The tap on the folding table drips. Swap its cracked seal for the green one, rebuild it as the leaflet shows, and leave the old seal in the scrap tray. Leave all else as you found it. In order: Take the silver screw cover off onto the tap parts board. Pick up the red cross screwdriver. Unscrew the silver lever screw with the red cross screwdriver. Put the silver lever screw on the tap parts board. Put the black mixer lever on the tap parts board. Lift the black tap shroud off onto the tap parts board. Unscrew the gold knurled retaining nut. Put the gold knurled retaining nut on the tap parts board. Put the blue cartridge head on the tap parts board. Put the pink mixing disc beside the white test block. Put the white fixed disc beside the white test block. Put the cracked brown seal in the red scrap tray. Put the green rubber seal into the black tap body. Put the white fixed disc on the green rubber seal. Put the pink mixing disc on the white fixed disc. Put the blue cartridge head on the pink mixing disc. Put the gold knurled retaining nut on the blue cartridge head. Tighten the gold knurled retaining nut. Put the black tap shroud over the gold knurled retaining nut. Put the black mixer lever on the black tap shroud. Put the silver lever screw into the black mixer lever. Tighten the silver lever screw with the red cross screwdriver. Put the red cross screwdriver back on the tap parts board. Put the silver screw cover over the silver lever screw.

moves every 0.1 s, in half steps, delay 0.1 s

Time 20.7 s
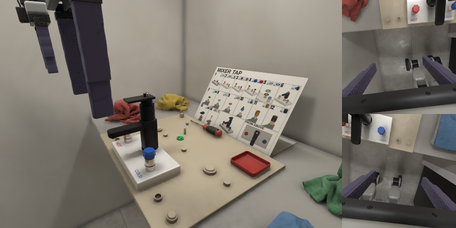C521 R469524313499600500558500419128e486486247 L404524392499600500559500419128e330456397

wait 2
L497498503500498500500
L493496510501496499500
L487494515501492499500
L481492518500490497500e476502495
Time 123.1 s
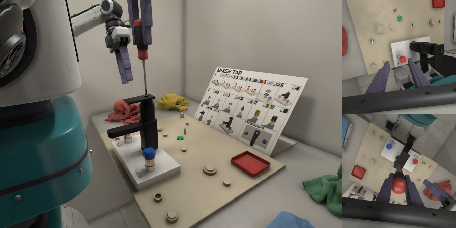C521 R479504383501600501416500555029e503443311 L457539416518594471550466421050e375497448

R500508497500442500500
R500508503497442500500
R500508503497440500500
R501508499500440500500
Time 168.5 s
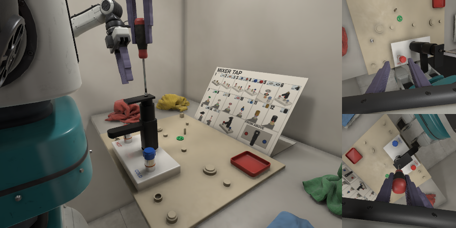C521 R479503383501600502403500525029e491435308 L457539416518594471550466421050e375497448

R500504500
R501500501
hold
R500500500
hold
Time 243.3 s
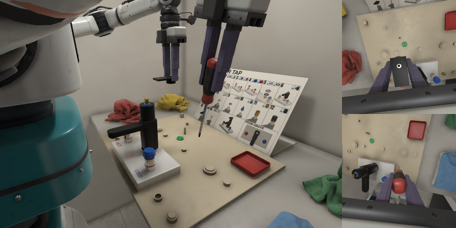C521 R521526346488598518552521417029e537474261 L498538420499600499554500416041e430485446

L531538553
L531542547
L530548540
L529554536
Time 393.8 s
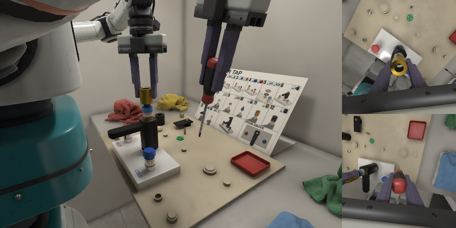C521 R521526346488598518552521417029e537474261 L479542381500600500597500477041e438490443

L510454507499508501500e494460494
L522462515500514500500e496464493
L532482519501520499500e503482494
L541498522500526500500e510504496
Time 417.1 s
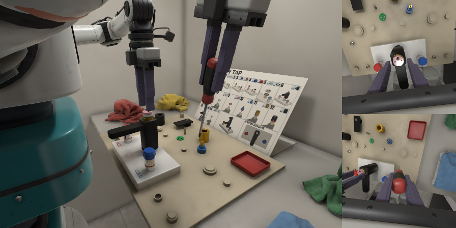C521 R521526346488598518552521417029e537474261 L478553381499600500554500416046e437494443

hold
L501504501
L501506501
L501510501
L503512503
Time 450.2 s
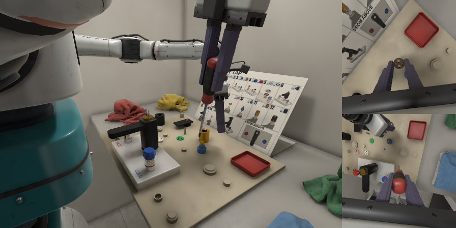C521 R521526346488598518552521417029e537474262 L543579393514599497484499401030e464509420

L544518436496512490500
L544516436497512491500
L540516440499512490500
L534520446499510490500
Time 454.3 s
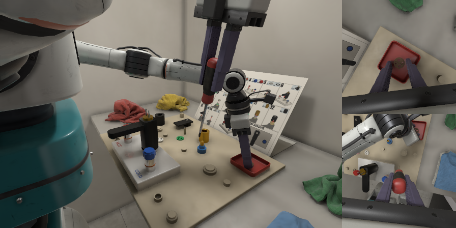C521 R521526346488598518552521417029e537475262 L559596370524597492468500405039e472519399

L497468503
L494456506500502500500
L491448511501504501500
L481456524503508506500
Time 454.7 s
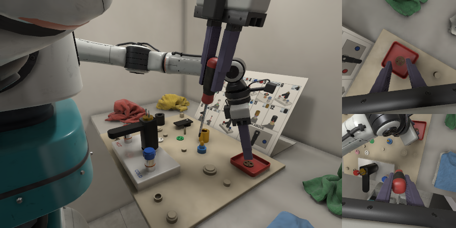C521 R521526346488598518552521417029e537475262 L558587371524597492467500406039e472516402

L469466538503514509500
L458476549504518510500
L451482553505520511500
L449490551505522511500e478486543
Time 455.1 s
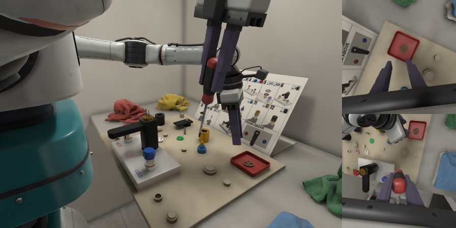C521 R521526346488598518552521417029e537475261 L551580380517598493457501410039e469512410

L449496548505522511500e478488541
L447498551507520510500e474492542
L445498553505520509500e466494546
L444496551504520507500
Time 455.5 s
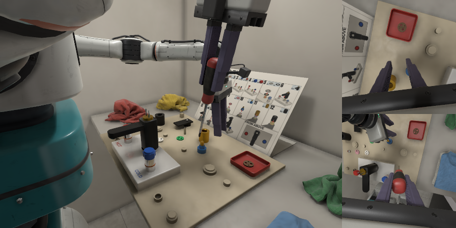C521 R521526346488598518552522417029e537475261 L539579391509599495443501418039e464510420

L442498547504518507500
L444498543504518507500
L441502540503518506500
L441502537504518504500
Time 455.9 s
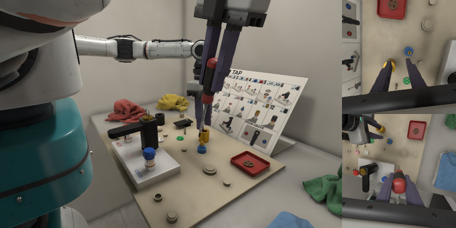C521 R521526346488598518552521417029e537474261 L526578401504600497431501428039e455509430

L443502536504518504500
L441500537503518506500
L443504538503516506500
L453516531503512503500e461498526
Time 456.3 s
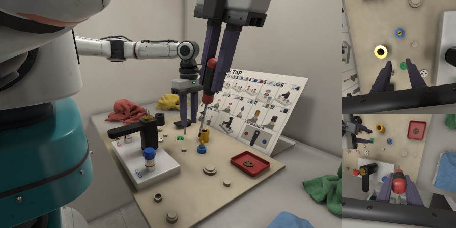C521 R521526346488598518552522417029e537474261 L513579410501600500422501438039e445509438

L464532523503510503500
L481536515
L491534508
L496526504
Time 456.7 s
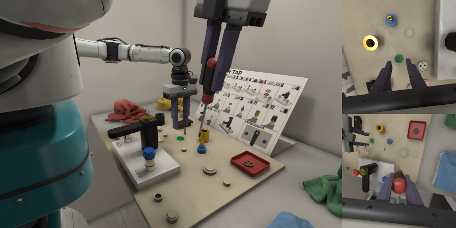C521 R521526346488598518552521417029e537475262 L507585414500600501418500443039e438510443

L499518501
hold
hold
hold
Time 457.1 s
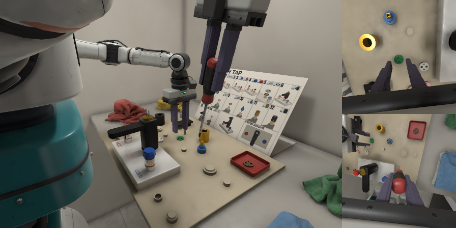C521 R521526346488598518552521417029e537475262 L506589415500600501418500442039e438512442

L500504500
L501508501
L503514500
L503516500
L501518501
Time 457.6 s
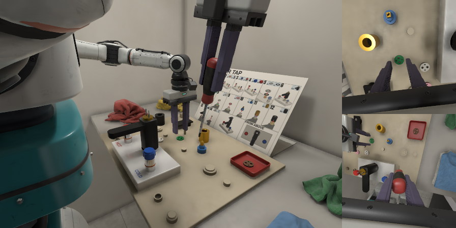C521 R521526346488598518552521417029e537475262 L507590415500600501418500442039e438513442

L501520501
L501520501
L500520500
L500516500
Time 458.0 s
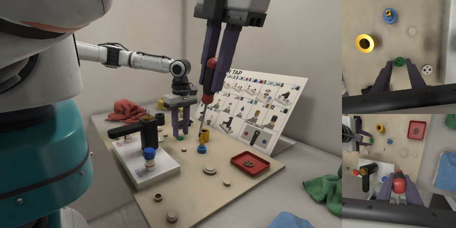C521 R521526346488598518552521417029e537475262 L507594415500600501418500442039e438515442

L500510500
L499504501
hold
L500500500
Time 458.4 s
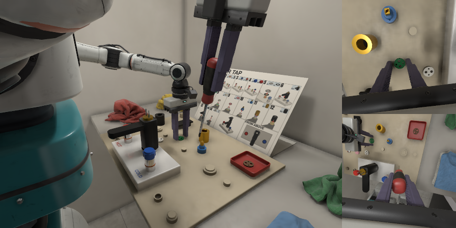C521 R521526346488598518552521417029e537475262 L507597415500600501418500442039e438516441

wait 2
L499500499
L499502499
L499502499
L499502499
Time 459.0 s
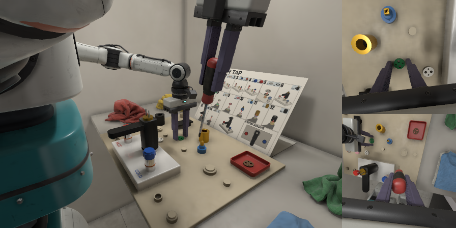C521 R521526346488598518552521417029e537475262 L507597415500600501418500442039e438517441

L499504499
L500504500
hold
L501502499497502500500
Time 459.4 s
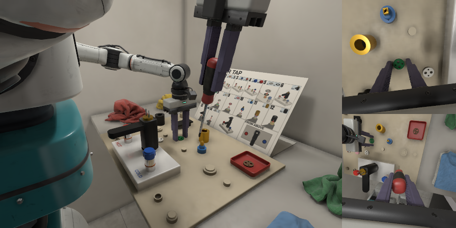C521 R521526346488598518552521417029e537475262 L507598415500600501418500442039e438517441

hold
L500502500500500500500
hold
hold
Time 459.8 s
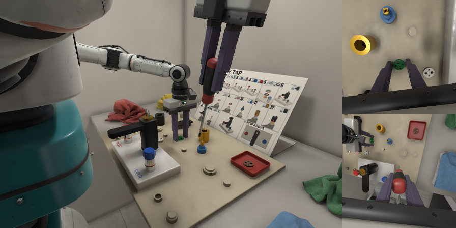C521 R521526346488598518552521417029e537475262 L507598414500600500418500443039e438517441

L500500500500500500494
hold
hold
L500500500500500500494
L500500500500500500494
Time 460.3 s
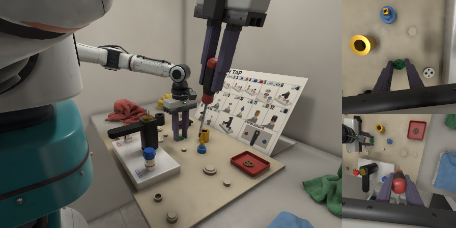C521 R521526346488598518552521417029e537475262 L507598414500600500418500443031e438517441

L500500500500500500494
hold
L500500500500500500494
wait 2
L499494501
L499488501
L500484500
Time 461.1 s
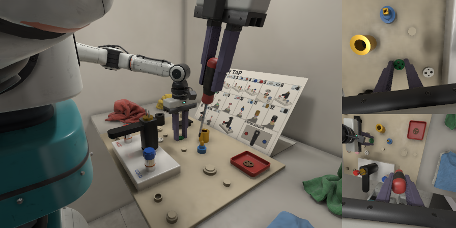C521 R521526346488598518552521417029e537475262 L507597415500600500418500443030e438517441

L500480500
L500472500
L501466499
L501458499e503474503
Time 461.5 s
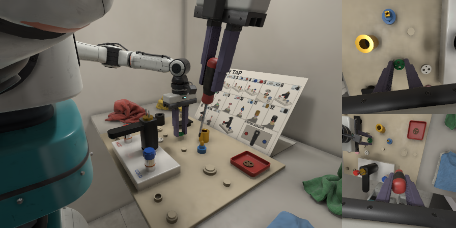C521 R521526346488598518552521417029e537475262 L507592415500600500418500443030e438515442

L501450499500498500500
L499444499500492500500
L496444496499488501500
L494446494500480503500
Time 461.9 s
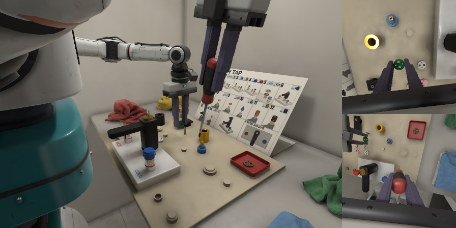C521 R521526346488598518552521417029e537475262 L507581414500600500420500440030e438510443

L494448494501474501500
L492454491500472500500
L490458493500472500500
L490462493499472501500
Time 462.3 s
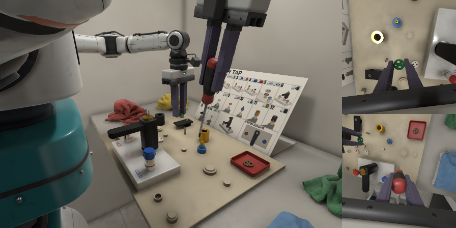C521 R521526346488598518552521417029e537475262 L505570412500600500434500425030e437505443

L492460491499472501500
L492460491500472500500
L493460490500472500500e501476501
L493460493500472500500e501474499
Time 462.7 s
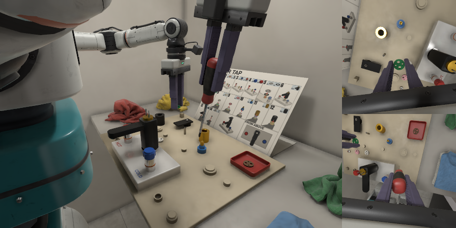C521 R521526346488598518552521417029e537475262 L503561410500600500451500413030e437502444

L493464493499472501500
L490466490499472501500
L486464486501472501500
L482470481501472501500
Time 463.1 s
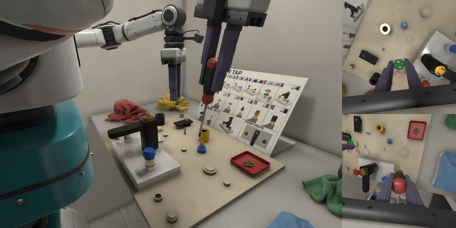C521 R521526346488598518552521417029e537475262 L501553408499600500472500404030e437497444

L482476478500472500500
L479482475499472501500
L474486473499472501500
L474490470500472500500
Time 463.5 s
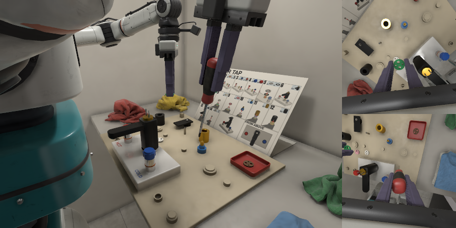C521 R521526346488598518552521417029e537475262 L496548403499600500493500400030e436494444

L474492470500472500500
L471494467499472501500
L470496465499472501500
L470496465499472501500
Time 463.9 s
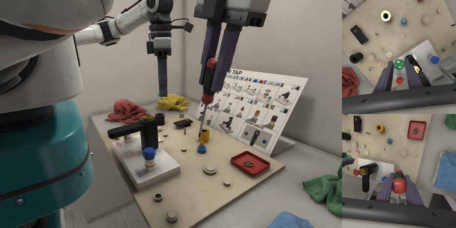C521 R521526346488598518552521417029e537475262 L490546395499600500515500401030e436493444

L471496467500472500500
L471496467500472500500e501486499
L472496468499474501500e501486499
L475496471499476501500e503488497
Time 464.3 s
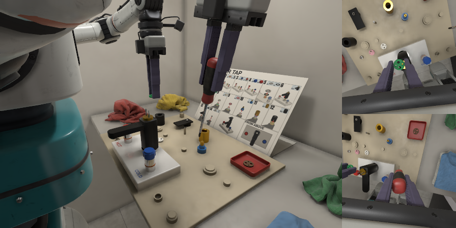C521 R521526346488598518552521417029e537474262 L483545388500600500536500407030e436491444

L478502474499478501500
L485514481500484500500
L490526490500492500500
L496526496
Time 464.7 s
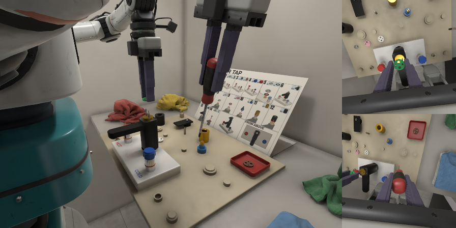C521 R521526346488598518552521417029e537474261 L479547383499600500549500413030e437490443

L499522499
L500518500
L500514500
L500508500
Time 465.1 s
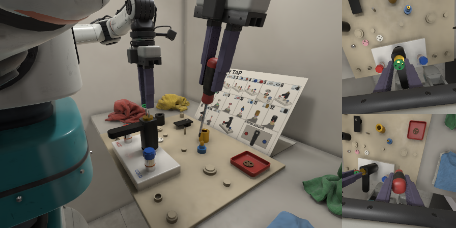C521 R521526346488598518552521417029e537474261 L479552382499600499549500413030e437492444

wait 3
L500500500
L500504500
L500506500
L500506500
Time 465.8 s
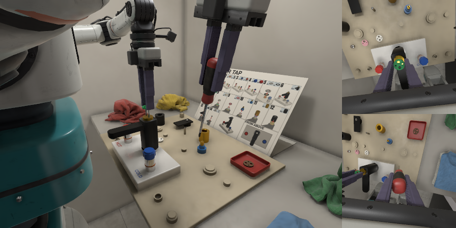C521 R521526346488598518552521417029e537474261 L479553382499600499549500413030e437493444

L500506500
L497506500
L497506500
L500506500
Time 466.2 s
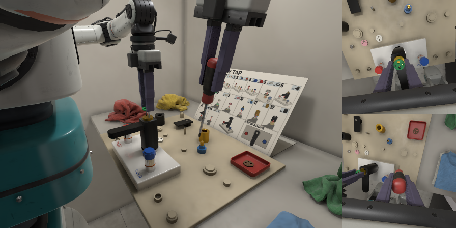C521 R521526346488598518552521417029e537474261 L479554382499600499549500413030e437494444

L500506500
L500500500
hold
hold
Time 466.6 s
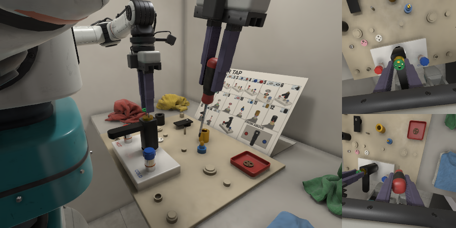C521 R521526346488598518552521417029e537474261 L479554382499600499549500413030e437494444

hold
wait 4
L501500499
hold
L501500501
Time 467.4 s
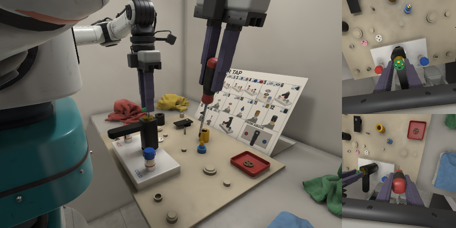C521 R521526346488598518552521417029e537474261 L479554382499600499549500413030e437494444

L501502501
L500504500
L500506500
L501506501
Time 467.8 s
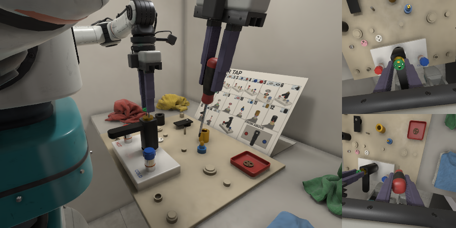C521 R521526346488598518552521417029e537474261 L479555382499600499549500413030e437494444

L501506501
L501508501
L501508501
L500506500
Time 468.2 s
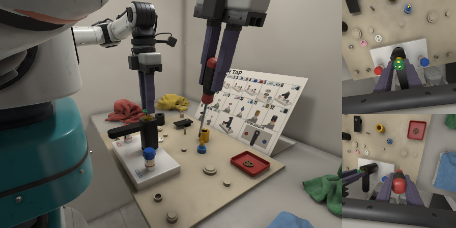C521 R521526346488598518552521417029e537474261 L479556382499600499549500413030e437495444

L500506500
L500508500
L500506500
L500506500
